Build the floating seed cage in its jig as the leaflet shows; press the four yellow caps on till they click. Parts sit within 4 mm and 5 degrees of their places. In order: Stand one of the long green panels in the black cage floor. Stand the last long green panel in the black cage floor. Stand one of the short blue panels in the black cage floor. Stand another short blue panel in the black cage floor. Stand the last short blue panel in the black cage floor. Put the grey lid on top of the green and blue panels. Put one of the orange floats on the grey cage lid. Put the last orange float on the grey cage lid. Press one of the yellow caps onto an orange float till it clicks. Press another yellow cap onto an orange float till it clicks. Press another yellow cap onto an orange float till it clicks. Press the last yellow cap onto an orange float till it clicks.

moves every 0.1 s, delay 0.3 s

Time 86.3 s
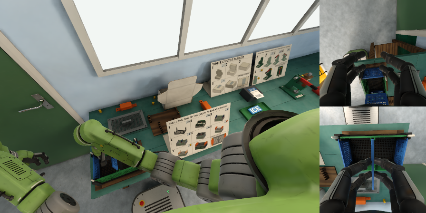C554 R437671294500600499404500472000t519493646i518508646m482508646r482492646e507629271 L365662280503600494480507598034t519525647i518475647m482475647r482525647e425623240 E480553

R501516498499499501500
R501517498
R502517499500500501500
R502519500
R502523501
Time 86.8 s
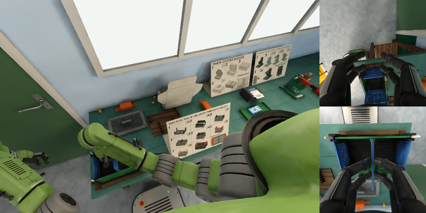C554 R437679294499600498404499472000t519493646i518508646m482508646r482492646e508633271 L365662280503600494480507598034t519525647i518475647m482475647r482525647e425623240 E480553

R501527501
R501530500
R501524499
R501514499
R501506499
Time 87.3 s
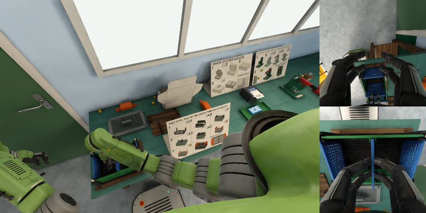C554 R437694294499600498404499472000t519493646i518508646m482508646r482492646e510637270 L365662280503600494480507598034t519525647i518475647m482475647r482525647e425623240 E480553

hold
hold
hold
Rt500517490i500474485m500476486r500524486
Rt500506497i500490496m500491496r500509496
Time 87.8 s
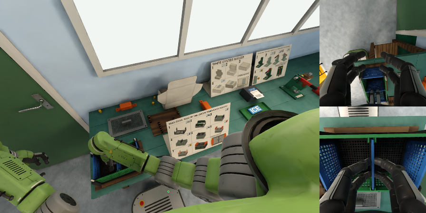C554 R437696294498600498404498472001t519492646i518509646m482508646r482491646e510638270 L365662280503600494480507598034t519525647i518475647m482475647r482525647e425623240 E480553

Rt500499500i500501500m500501500r500499500
Rt500499500m500501500r500499500
Rt500499500i500502500m500502500r500499500
Rt500498500i500502500m500502500r500498500
Rt500497500i500503500m500503500r500497500
Rt500497500
Ri500502500
Rt500498500m500502500r500498500
Ri500501500
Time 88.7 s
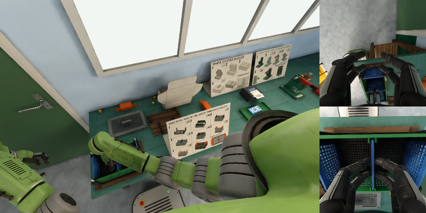C554 R437697294499600498404498472009t519488646i518513647m482512646r482488646e510638270 L365662280503600494480507598034t519525647i518475647m482475647r482525647e425623240 E480553

hold
Ri500501500
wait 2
R502493500t500493500i500506500m500506500r500494500
R502485500500499500500t500489500i500511500m500511500r500489500
R501479505500494500500i500510500
R501477513500487500500
R501484525501475500500
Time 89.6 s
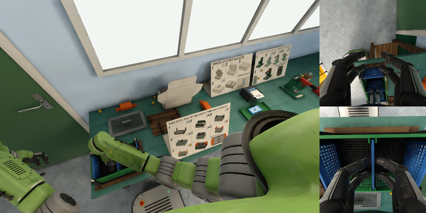C554 R437694294499600498404498471022t519481646i518518647m482518646r482482646e510638270 L365662280503600494480507598034t519525647i518475647m482475647r482525647e425623240 E480553

R500493536501465500500
R498498542501460500500
R498499545501458499500
R499499545501457499500
R500499544501456500500
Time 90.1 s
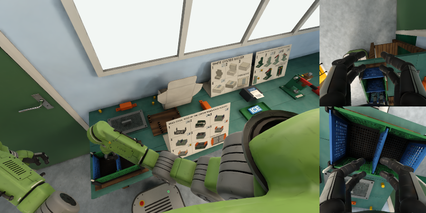C554 R438687307499600498425498434034t519475646i518525647m482525646r482475646e506633277 L365662280503600494480507598034t519525647i518475647m482475647r482525647e425623240 E480553

R500498543501457501500
R501497542501459501500
R501498535501464500500
R500500526501472500500
R500505515501484501500
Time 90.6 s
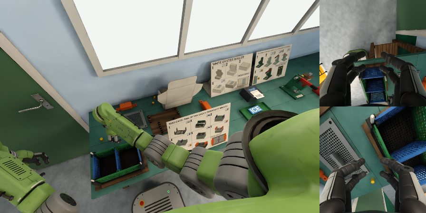C554 R440687336501600499502499400034t519475646i518525647m482525646r482475646e499623291 L365662280503600494480507598034t519525647i518475647m482475647r482525647e425623239 E480553

R501509505501494501500
R502506500
hold
hold
hold
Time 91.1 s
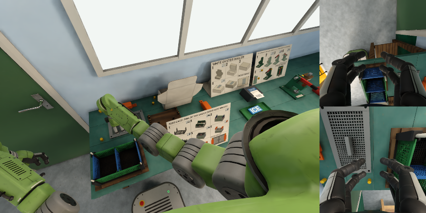C554 R440690344501600499529499404034t519475646i518525647m482525646r482475646e496620295 L365662280503600494480507598034t519525647i518475647m482475647r482525647e425623239 E480553

R501500499 B501499500
B507497500
B519493500
B531489500
B538485500
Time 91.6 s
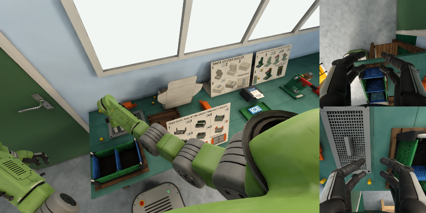C554 R440690344501600500529500404034t519475646i518525647m482525646r482475646e496620297 L365662280503600494480507598034t519525647i518475647m482475647r482525647e425623241 E480553

B540485500
B536487500
B526490500
B512495500
hold
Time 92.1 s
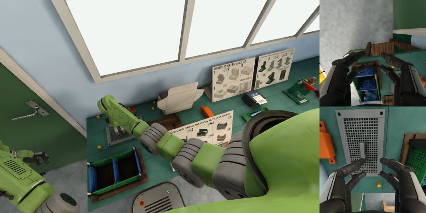C554 R440690344501600500529499404034t519475646i518525647m482525646r482475646e496620296 L365662280503600494480507598034t519525647i518475647m482475647r482525647e425623240 E480553

hold
hold
hold
hold
hold
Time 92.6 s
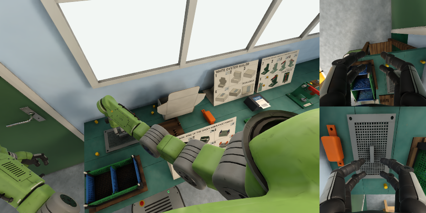C554 R440689345501600501529500404034t519475646i518525647m482525646r482475646e496620297 L365661280503600495480506598034t519525647i518475647m482475647r482525647e425623241 E480553

hold
hold
hold
hold
R501503500e498502502 L501503500e498504502
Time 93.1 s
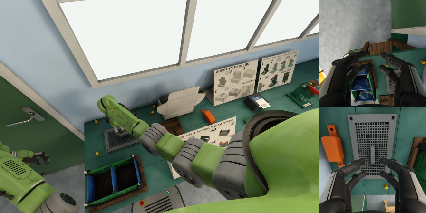C554 R440690343501600500529499404034t519475646i518525647m482525646r482475646e496620294 L365662279503600494480507598034t519525647i518475647m482475647r482525647e425623238 E480553

R501510502e499508502 L501510502e498510502
R502514502e499513501 L501514502e499514501
R502512500e500512501 L501511500e499512501
Re499507500 L502504499
hold
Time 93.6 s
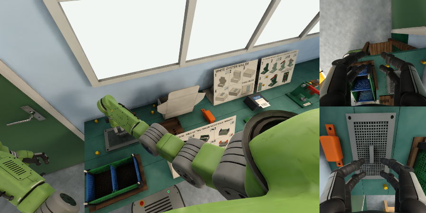C554 R440690344501600500529500404034t519475646i518525647m482525646r482475646e496621296 L365662280503600494480507598034t519525647i518475647m482475647r482525647e425624240 E480553

L502499498
hold
R501500500
R501501501
R503509503500501500500
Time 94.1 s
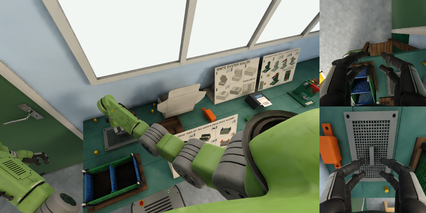C554 R440690344501600500529500404034t519475646i518525647m482525646r482475646e496620296 L365662280503600494480507598034t519525647i518475647m482475647r482525647e425623240 E480553

R504517504
R504519503500501500500
R502517501
R501510500
hold
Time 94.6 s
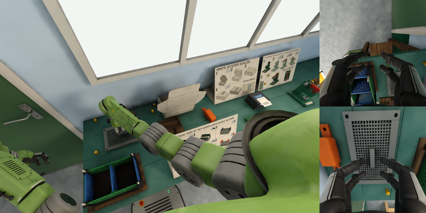C554 R440695345501600500528499404034t519475646i518525647m482525646r482475646e496620297 L365662280503600494480507598034t519525647i518475647m482475647r482525647e425623239 E480553

hold
hold
R502499499
hold
hold
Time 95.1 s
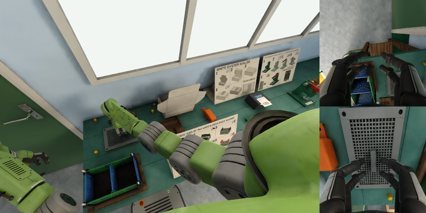C554 R440699346501600500527499404034t519475646i518525647m482525646r482475646e495620297 L365662280503600494480507598034t519525647i518475647m482475647r482525647e425623239 E480553

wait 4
R501499500
hold
hold
hold
R502504498
R502510497
R502518497
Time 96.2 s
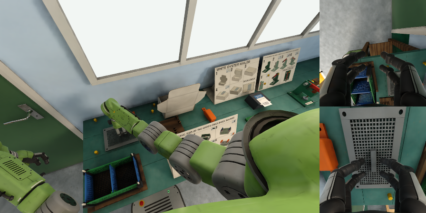C554 R440699346501600500527499404034t519475646i518525647m482525646r482475646e495620298 L365662280503600494480507598034t519525647i518475647m482475647r482525647e425623239 E480553

R501522499
R501519500
R501512500
R502506499
R502501499
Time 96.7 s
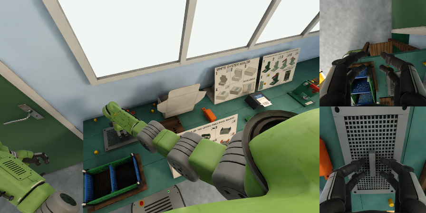C554 R441708345502600500527499404034t519475646i518525647m482525646r482475646e492618299 L365662280503600494480507598034t519525647i518475647m482475647r482525647e425623239 E480553

hold
hold
Rt500502500i500497500m500498500r500502500
Rt500504500i500495500m500496500r500504500
Ri500495500
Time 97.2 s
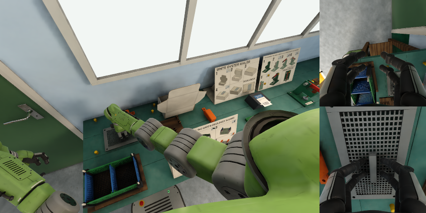C554 R441710346501600500527499404034t519475646i518525647m482525646r482475646e492617300 L365662280503600494480507598034t519525647i518475647m482475647r482525647e425623239 E480553

Rt500504501i500495500m500496501r500504501
Rt500504500i500495500m500496500r500504500
Rt500504500i500495500m500496500r500504500
Rt500505500i500495500m500495500r500505500
Rt500505500i500495500m500495500r500505500
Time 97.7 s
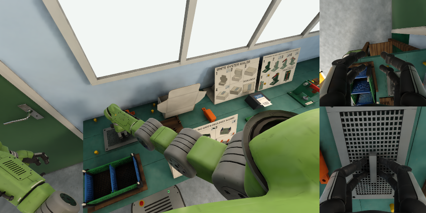C554 R441710346501600500527499404024t519480647i518520647m482521647r482479647e492617300 L365662280503600494480507598034t519525647i518475647m482475647r482525647e425623239 E480553

Rt500505500i500495500m500495500r500505500
Rt500505500i500500499m500495500r500505500
R502498499t499500500m500499500r500505500
R502493499t500506497i500490496m500492496r500507497
R501485499t500515492i500476489m500478489r500520490
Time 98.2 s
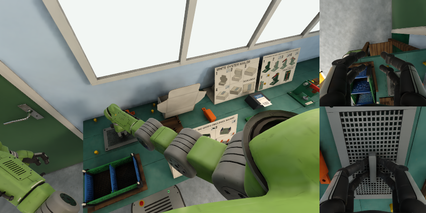C554 R441710346501600500527499404013t519486647i518515647m482515647r482485647e492617300 L365662280503600494480507598034t519525647i518475647m482475647r482525647e425623239 E480553

R501469499t500523488i500465482m500467481r500531482
R502455497t500524487i500465480m500466480r500533480
R502448487m500467481
R500447475i500466481
R500448458r500532481
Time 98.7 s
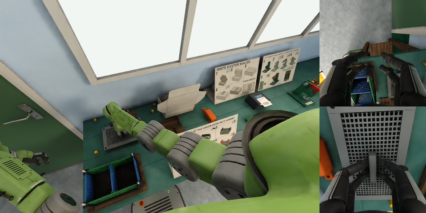C554 R441700345501600500527500404010t518487646i518513646m482513646r482487646e496621296 L365662280503600494480507598034t519525647i518475647m482475647r482525647e425623239 E480553

R501451445
R502465438
R502480436
R501492435
R500497436
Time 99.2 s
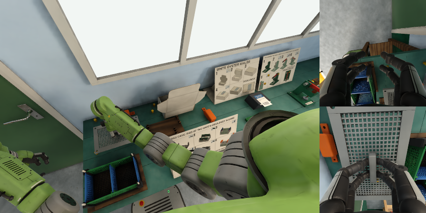C554 R440674326500600501527501404009t518487646i518513646m482513646r482488646e503624282 L365662280503600494480507598034t519525647i518475647m482475647r482525647e425623239 E480553

R501499436
R502500438
R502500441
R502500448
R502505465
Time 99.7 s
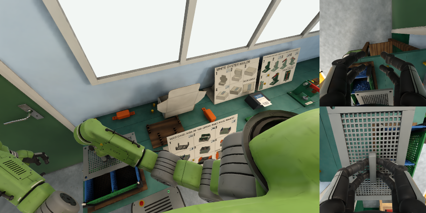C554 R441671289501600501527500404009t518487646i518513646m482513646r482488646e509628268 L365662280503600494480507598034t519525647i518475647m482475647r482525647e425623240 E480553

R502509483
R501507494
hold
hold
hold
